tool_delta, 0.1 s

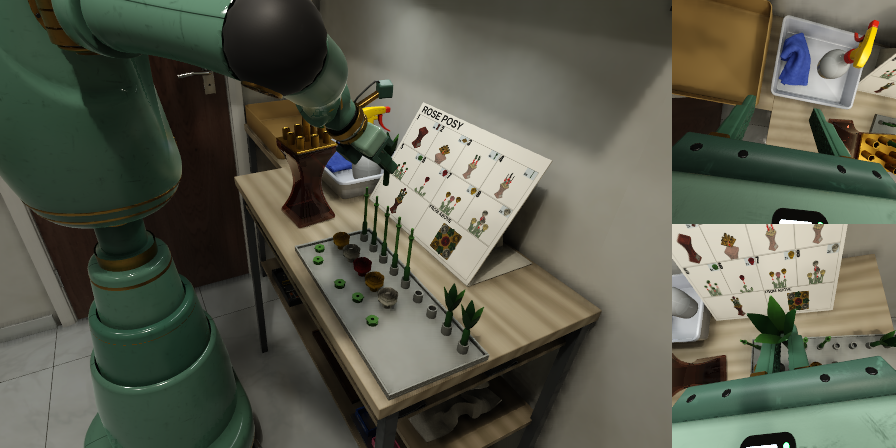R 102 337 746, 59 71 37, 55 -1 -84, 11. L -119 232 1295, 34 93 16, 42 0 -91, 70. Base. Camera 1393, 1 53 84, 100 -1 0

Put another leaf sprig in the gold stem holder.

R515447492507500494489 L500500500 B500500500
